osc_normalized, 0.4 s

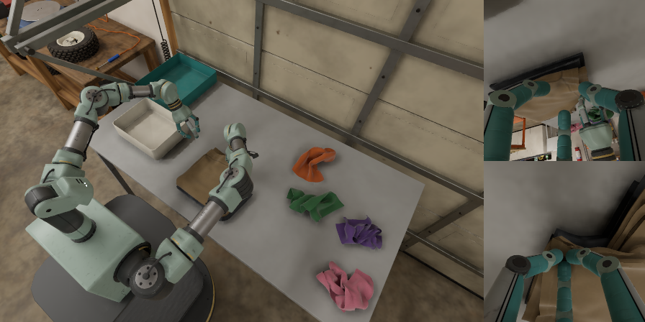R 626 -68 874, 0 -1 -100, -98 19 0, 6, tips 0 -11 146, 9 6 146, -10 6 147. L 610 166 965, -1 -50 -87, 99 13 -8, 41, tips 0 29 147, 25 -14 147, -25 -14 147. Base. Camera 66 -499 1959, 46 33 -83, 58 -82 0

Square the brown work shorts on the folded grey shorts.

[0.007, -0.009, 0.044, 0.000, 0.000, 0.000, 0.59, 0.000, -0.102, -0.002, 0.084, 0.046, -0.001, -0.074, 0.042, -0.005, 0.000, 0.000, 0.000, 0.000, 0.000, 0.000, 0.42, 0.000, 0.000, 0.000, 0.000, 0.000, 0.000, 0.000, 0.000, 0.000, 0.000, 0.000, 0.000]
